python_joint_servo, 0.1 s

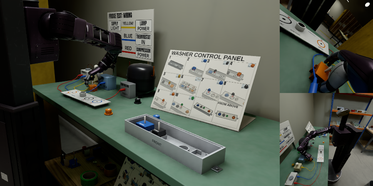R joints 76 8 -107 55 135 -79 -112, 443 39 34, -12 8 -99, -83 55 14, 56, tips 12 5 104, 20 74 106, 5 73 105, -8 34 56, -18 33 50. Torso joints 709. Base. Camera -641 -969 380, 82 51 -26, 53 -85 0
arm.servo_j([1.333, 0.142, -1.863, 0.952, 2.357, -1.384, -1.955])
arm.gripper.move(0.056)
arm.move_thumb(0.012, 0.005, 0.104)
arm.move_index(0.020, 0.074, 0.106)
arm.move_middle(0.005, 0.073, 0.105)
arm.move_ring(-0.008, 0.034, 0.056)
arm.move_little(-0.018, 0.033, 0.050)
torso.move(0.709)
base.move(0.000, 0.000, 0.000)

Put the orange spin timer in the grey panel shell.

arm.servo_j([1.329, 0.138, -1.862, 0.942, 2.355, -1.386, -1.959])
arm.gripper.move(0.047)
arm.move_thumb(0.012, 0.010, 0.104)
arm.move_index(0.020, 0.070, 0.106)
arm.move_middle(0.005, 0.069, 0.105)
arm.move_little(-0.018, 0.032, 0.050)
